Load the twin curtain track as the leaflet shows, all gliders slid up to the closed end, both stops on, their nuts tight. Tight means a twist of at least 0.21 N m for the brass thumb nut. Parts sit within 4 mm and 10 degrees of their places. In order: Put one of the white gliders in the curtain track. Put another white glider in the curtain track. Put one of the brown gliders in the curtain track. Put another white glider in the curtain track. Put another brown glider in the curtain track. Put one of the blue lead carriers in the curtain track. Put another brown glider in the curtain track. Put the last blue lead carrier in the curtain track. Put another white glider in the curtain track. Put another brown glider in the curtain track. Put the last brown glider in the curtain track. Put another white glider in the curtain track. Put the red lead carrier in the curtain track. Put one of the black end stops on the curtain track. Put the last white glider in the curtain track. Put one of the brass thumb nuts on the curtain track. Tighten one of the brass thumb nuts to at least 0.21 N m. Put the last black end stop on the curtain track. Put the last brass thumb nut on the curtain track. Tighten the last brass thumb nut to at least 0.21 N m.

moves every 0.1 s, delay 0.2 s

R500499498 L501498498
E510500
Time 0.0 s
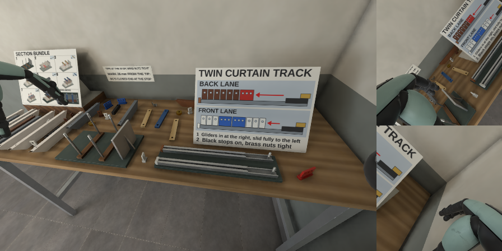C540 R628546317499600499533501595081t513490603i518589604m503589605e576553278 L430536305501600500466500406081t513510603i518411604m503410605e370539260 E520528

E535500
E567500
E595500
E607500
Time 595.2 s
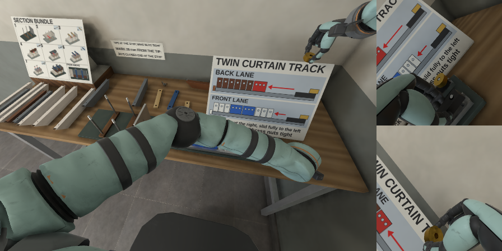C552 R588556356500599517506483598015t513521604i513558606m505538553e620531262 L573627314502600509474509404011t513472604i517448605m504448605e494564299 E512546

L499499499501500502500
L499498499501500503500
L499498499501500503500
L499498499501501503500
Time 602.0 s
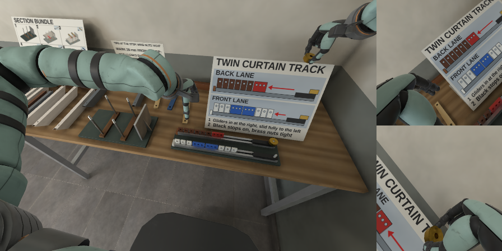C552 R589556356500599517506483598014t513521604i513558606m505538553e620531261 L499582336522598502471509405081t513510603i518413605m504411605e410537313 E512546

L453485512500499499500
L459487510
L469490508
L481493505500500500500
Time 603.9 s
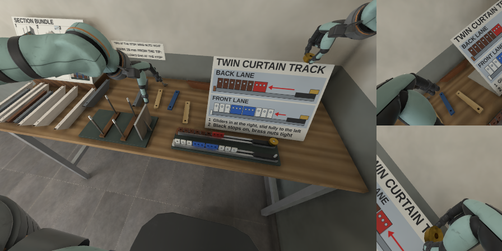C552 R588556357500599517506484598014t513521604i513558606m505538553e618531261 L472574344523597502471509405081t513510603i518413605m504411605e383532292 E512546

Rt500512497i501486496 B490538499
B493528500
B496513500
hold
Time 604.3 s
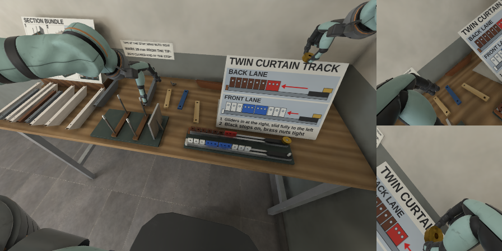C552 R588555357501599517505483598014t513521604i513558605m505538553e621531262 L472574344524597502471509405081t513510603i518413605m504411605e386532291 E512546

hold
hold
hold
hold
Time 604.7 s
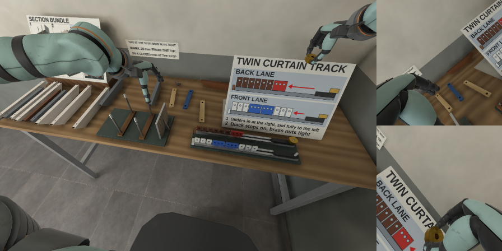C552 R589557357499599516506484598015t513521604i512558605m505538553e619531261 L473574344523597502471509405081t513510603i518413605m504411605e384532292 E512546

hold
hold
hold
hold
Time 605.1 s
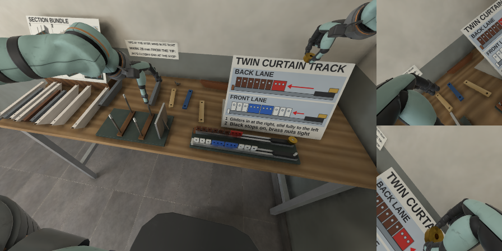C552 R589555357501599517506483598015t513521604i512558605m505538553e622531262 L473574344524597502471509405081t513510603i518413605m504411605e387532292 E512546

R503505492500498500500
R502511484499495500500
R503519476498492500500
R506526470497490500500
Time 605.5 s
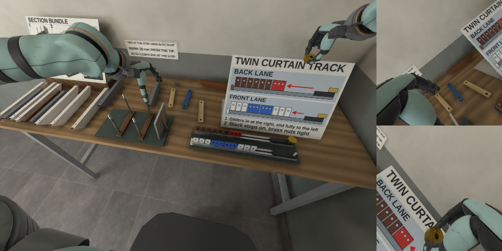C552 R589558355500599516504484599014t513521604i512558605m505538553e622532258 L472574344524597502471509405081t513510603i518413605m504411605e385532292 E512546

R508529467496490499500
R508529467496490499500
R507529468497489500500
R506528468497489500500
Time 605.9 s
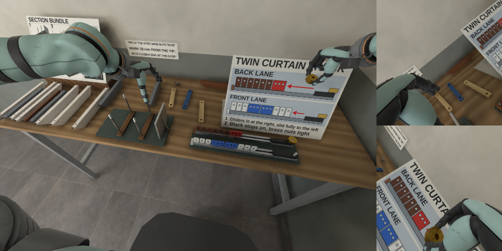C552 R592570342499599512489488599014t513521604i512558605m505538553e629536246 L473574344524597502471509405081t513510603i518413605m504411605e386532292 E512546

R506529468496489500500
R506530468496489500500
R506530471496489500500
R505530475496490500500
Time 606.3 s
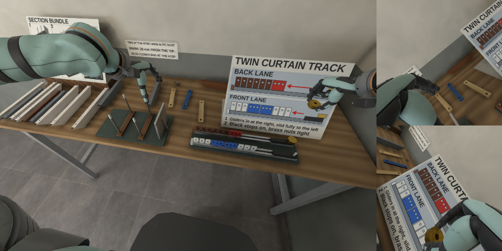C552 R595583328498600507473492596014t512521604i512557605m505538553e632537234 L473574344524597502471509405081t513510603i518413605m504411605e386532292 E512546

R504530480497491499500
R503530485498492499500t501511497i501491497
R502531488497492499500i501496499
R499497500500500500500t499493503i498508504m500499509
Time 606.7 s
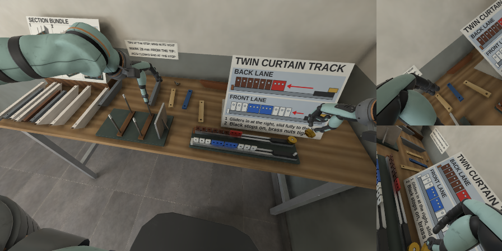C552 R597595319498600503461496592000t513530602i514546602m505538553e633539230 L473574344524597502471509405081t513510603i518413605m504411605e386532292 E512546

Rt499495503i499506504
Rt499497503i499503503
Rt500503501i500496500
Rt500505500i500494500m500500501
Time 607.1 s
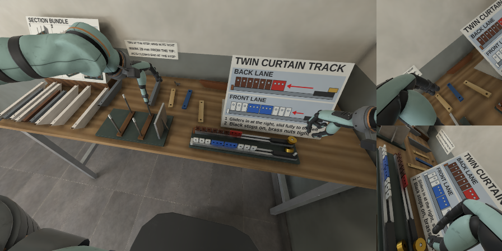C552 R597598318498600502458497591002t513529604i513551605m505536561e633539229 L473574344524597502471509405081t513510603i518413605m504411605e386532292 E512546

R500499499t500502500i500496500
R500500499500498500500t500493500i499508500
R499502500499494500500t500486500i499514499
R499504501497490500500t500482500i499519500
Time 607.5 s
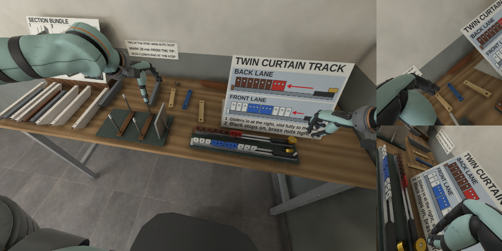C552 R597599318498600502458497591000t513532604i513546606m505537562e633540229 L473574344524597502471509405081t513510603i518413605m504411605e386532292 E512546

R499505502496486500500i500514500
R498506503497484500500
R498506504497484499500
R498506503496484499500
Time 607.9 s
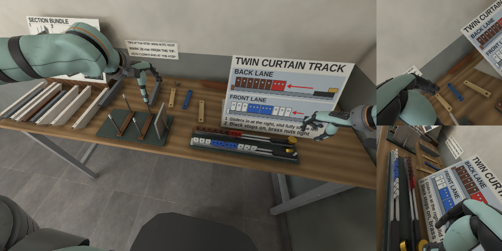C552 R597601319498600498443501582023t512515605i513564606m505537562e633544234 L473574344524597502471509405081t513510603i518413605m504411605e386532292 E512546

R498506503496484500500
R498506503496484500500
R498506502496484500500
R498506502497484500500
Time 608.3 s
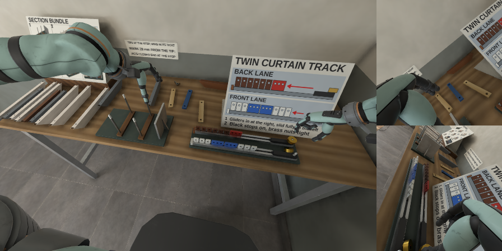C552 R597604320499600492426505567026t512513605i513566606m505537562e632548240 L473574344524597502471509405081t513510603i518413605m504411605e386532292 E512546

R498506503497484500500
R498506503496484499500
R498507503496484499500
R498507503496484499500
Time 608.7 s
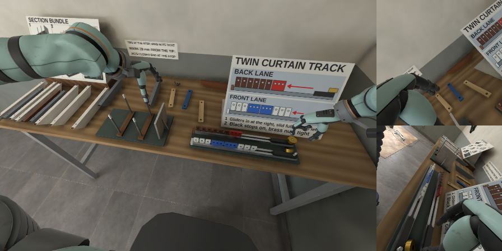C552 R596608322502599486410508544026t512513605i513566606m505537562e628554250 L473574344524597502471509405081t513510603i518413605m504411605e386532292 E512546

R498507502496484499500
R498509501497487499500
R499511500498491500500
R500514497499495500500
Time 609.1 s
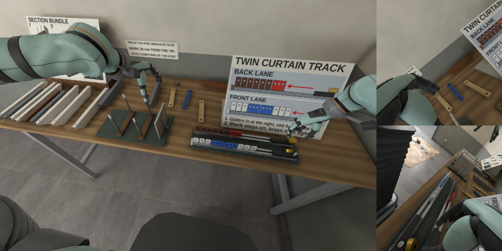C552 R596612323506598481403510520026t512513605i513566606m505537562e624558258 L473574344524597502471509405081t513510603i518413605m504411605e386532292 E512546

R501517496
R501515496e498506502
R501512496
R501506498
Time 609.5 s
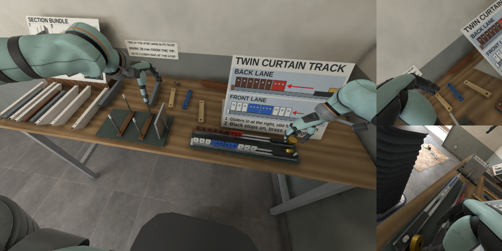C552 R596618323508598480401510514026t512513605i513566606m505537562e623561260 L473574344524597502471509405081t513510603i518413605m504411605e386532292 E512546

R500501499
hold
hold
R499499499
R499501498500500499500
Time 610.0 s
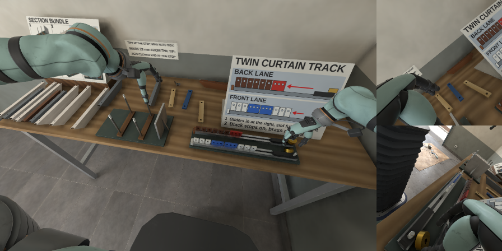C552 R596622322508598480402511514026t512513605i513566606m505537562e623562259 L473574344524597502471509405081t513510603i518413605m504411605e386532292 E512546

R499503498500501498500
R500504498500501498500
R500504498500501498500
R499504498500502498500
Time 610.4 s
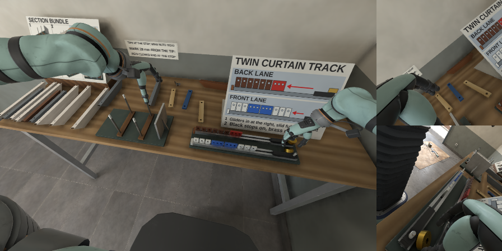C552 R596623322509598480402512515026t512513605i513566606m505537562e623562259 L473574344524597502471509405081t513510603i518413605m504411605e386532292 E512546

R499504498500501498500
R500504498500501499500
R500504498500501499500
R500504498
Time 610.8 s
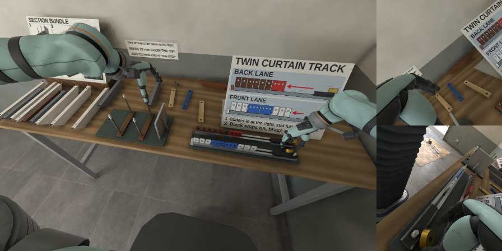C552 R596626322512597480403515517026t512513605i513566606m505537562e623563259 L473574344524597502471509405081t513510603i518413605m504411605e386532292 E512546

R500504498
R500504498
R500504498
R500503498
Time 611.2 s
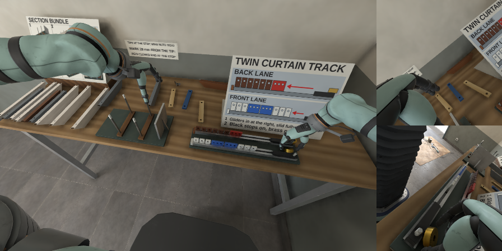C552 R596629321512597479403516517026t512513605i513566606m505537562e622564259 L473574344524597502471509405081t513510603i518413605m504411605e386532292 E512546

R500501499
R500500499
hold
hold
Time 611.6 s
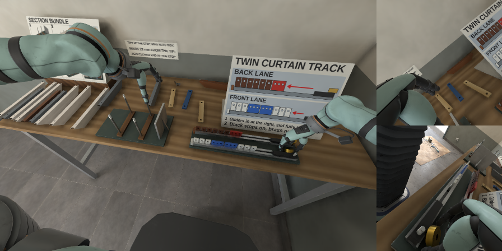C552 R597630321512597479403516517026t512513605i513566606m505537562e622565259 L473574344524597502471509405081t513510603i518413605m504411605e386532292 E512546

hold
R500498499
Rt501504500i500497500
R500498500t501509500i500491500
Rt500503500i500497500
Rt500507499i500493499m500500499
Rt500501499i500497499m501500500
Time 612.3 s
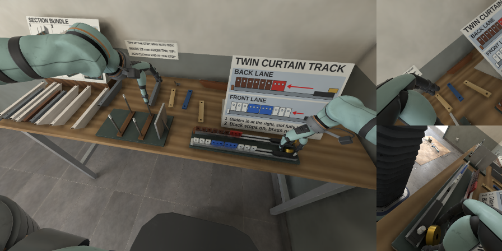C552 R597630321512597479403516517021t513516605i513563606m505537562e622565259 L473574344524597502471509405081t513510603i518413605m504411605e386532292 E512546

Rt500505499i500492499m500500499
Rt500509498i501489498m500500497
hold
Rt501510498m500500497
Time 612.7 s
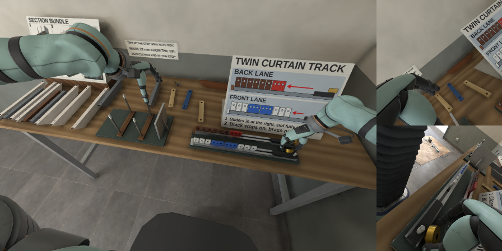C552 R597630321512597479403516517017t513518604i513559605m505537561e622565259 L473574344524597502471509405081t513510603i518413605m504411605e386532292 E512546

Rt501510498m500500497
hold
Rm500500497
hold
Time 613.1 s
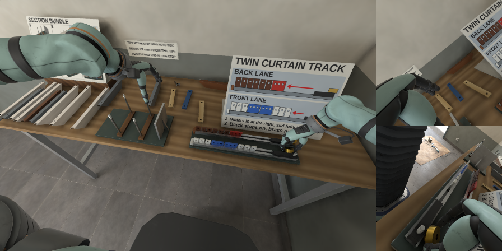C552 R597630321512597479403516517016t512519604i513558605m505537557e622565259 L473574344524597502471509405081t513510603i518413605m504411605e386532292 E512546

hold
Rm500500498
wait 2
R499496499
R498494499t502510498m500501499
R498491499502501499500
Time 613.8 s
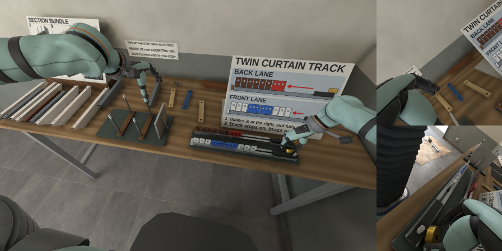C552 R597630321512597479403516517016t512519604i513558605m505537554e622565259 L473574344524597502471509405081t513510603i518413605m504411605e386532292 E512546

R498490499504503498500
R497489498508506498500
R498489496513508497500
R498490495515509496500
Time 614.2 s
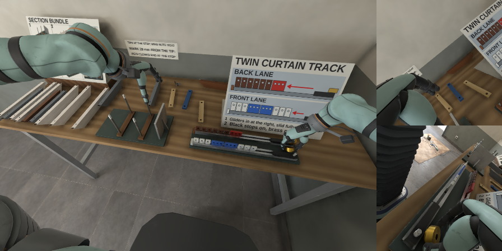C552 R596627321514598483404517521016t513519604i513558605m505538553e625563255 L473574344524597502471509405081t513510603i518413605m504411605e386532292 E512546

R498490495514509496500
R497490496514509497500
R498491496515510497500
R500492494515510496500
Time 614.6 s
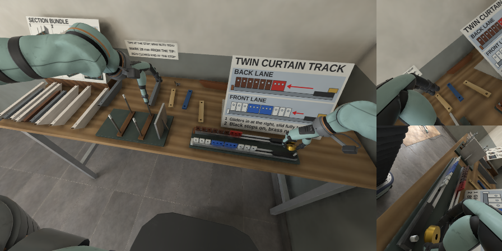C552 R595623321519598502409517537016t513519604i513558605m505538553e630559244 L473574344524597502471509405081t513510603i518413605m504411605e386532292 E512546

R501494491515509496500
R503496488515509496500
R505497487515509496500
R504497488514509496500
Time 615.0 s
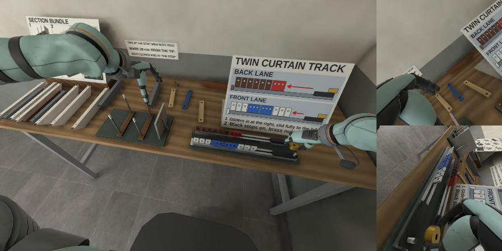C552 R595621319525595519415512552016t513519604i513558605m505538553e633555236 L473574344524597502471509405081t513510603i518413605m504411605e386532292 E512546

R503498489514508496500
R502500493512507496500e501507486
R500500497509505497500
R500499499505503499500
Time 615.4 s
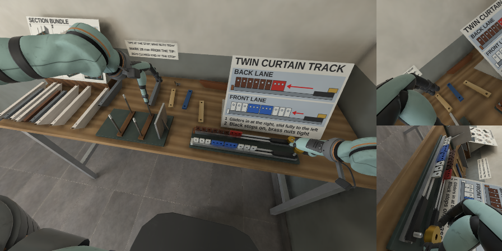C552 R597620314535586536425503566016t514519604i513558605m505538553e634555225 L473574344524597502471509405081t513510603i518413605m504411605e386532292 E512546

Rt499510498
hold
hold
R499500499500500498500
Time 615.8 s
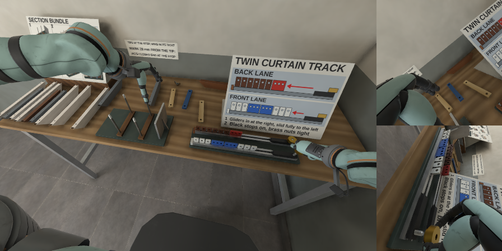C552 R598620314538584540427500569016t513519604i513558605m505538553e634556223 L473574344524597502471509405081t513510603i518413605m504411605e386532292 E512546

R498502500501499496500
R498503500502499496500
R499503499
R500502499t502510499
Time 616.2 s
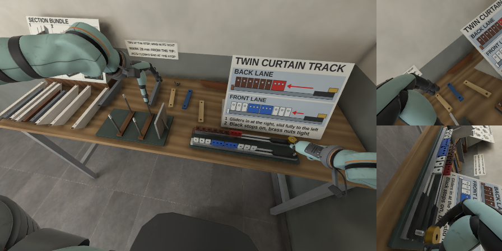C552 R597621314540582540427502568016t512519604i513558605m505538553e634558224 L473574344524597502471509405081t513510603i518413605m504411605e386532292 E512546

R500501499
R499501499
R499501499
R500501499
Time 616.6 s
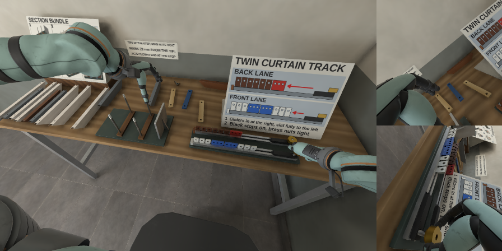C552 R597623314541581542427502568016t513519605i513558605m505538553e634560224 L473574344524597502471509405081t513510603i518413605m504411605e386532292 E512546

R500501499
R499501499
R499501498
R500501498
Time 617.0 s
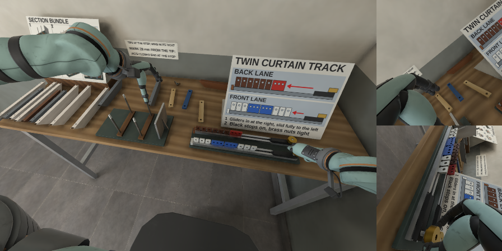C552 R597624314541581541427502568016t513519605i513558605m505538553e634561224 L473574344524597502471509405081t513510603i518413605m504411605e386532292 E512546

R500500499
R499500499
R499501499
hold
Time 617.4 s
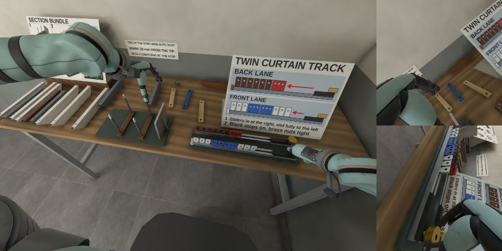C552 R597625314541581541427502568016t513519605i513558605m505538553e634562223 L473574344524597502471509405081t513510603i518413605m504411605e386532292 E512546

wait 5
R500500500
hold
R500498499
hold
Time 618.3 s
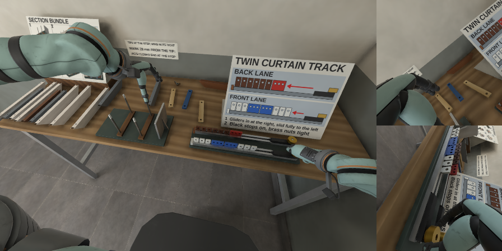C552 R597625314541581542427502568016t513519605i513558605m505538553e634562224 L473574344524597502471509405081t513510603i518413605m504411605e386532292 E512546

hold
hold
hold
hold
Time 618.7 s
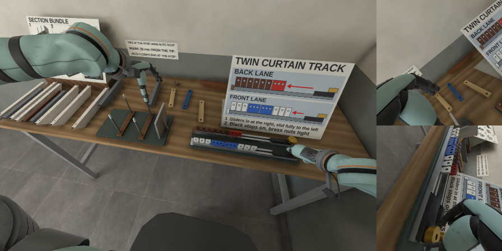C552 R597625314541581541427503568017t513519605i513559605m505538553e634562224 L473574344524597502471509405081t513510603i518413605m504411605e386532292 E512546

Rt500507498i501493498
Rt500502500i500498500
Rt500499500i500501500
Rt500499500i500501500
Rt500498500i500502500
Rt500498500i500502500
Rt500495500i500505500m500500501
Rt500497500i500504500m500499505
Ri500502500m500498506
Rm500499506
Rm500500505
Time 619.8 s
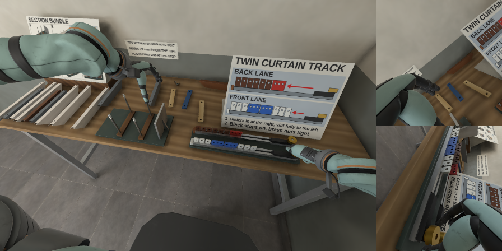C552 R597625314541581541427502568024t513514605i512564605m505537556e634562224 L473574344524597502471509405081t513510603i518413605m504411605e386532292 E512546

R500499499498501503500
R500498500495502506500
R500497501492502508500t500501500m500500501
R501497500490503511500
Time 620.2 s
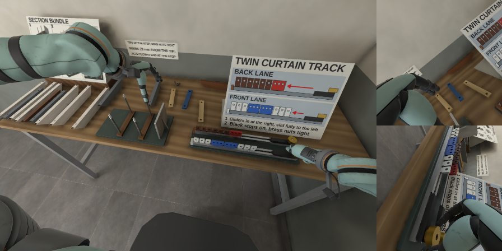C552 R597625314540582540427502569024t513514605i513564605m505536561e634562224 L473574344524597502471509405081t513510603i518413605m504411605e386532292 E512546

R502497500489504512500
R502497500489504512500
R502497501489504513500
R502497501489504513500
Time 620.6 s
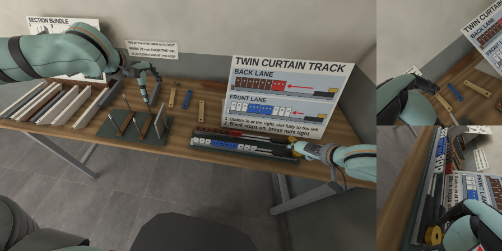C552 R598625314528592526430501572023t513515605i513564605m505536562e634556228 L473574344524597502471509405081t513510603i518413605m504411605e386532292 E512546

R501497501489503513500
R501497501489503512500
R501498500491503510500
R500498499494502507500
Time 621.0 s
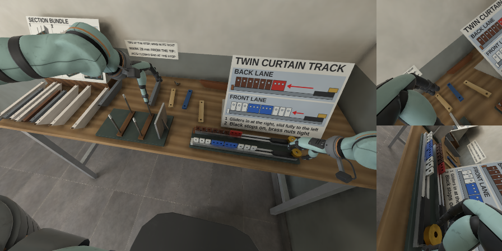C552 R598625314511599509434500575023t513515605i513564605m505536562e634553231 L473574344524597502471509405081t513510603i518413605m504411605e386532292 E512546

R500498499496501504500
hold
hold
hold
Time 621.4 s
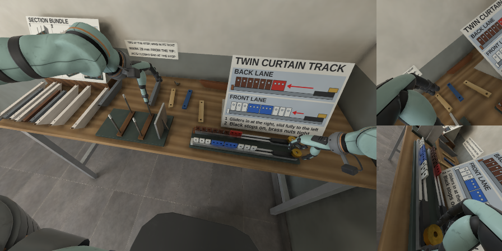C552 R598624314500600499436501577023t513515605i513564605m505536562e633554233 L473574344524597502471509405081t513510603i518413605m504411605e386532292 E512546

Rt500506500i500494500
hold
Rt500506500i500494500
Rt500506500i500499500
Rt500501499i500498499
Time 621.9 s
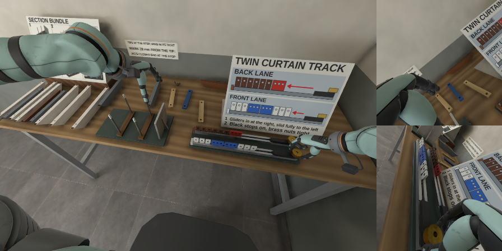C552 R598624314500600498437501577016t513519605i512560606m505536562e633554233 L473574344524597502471509405081t513510603i518413605m504411605e386532292 E512546

Rt500505499i501493499
Rt500508498i501489498m500500498
Rt501510498i502488498m500500497
hold
Rm500500497
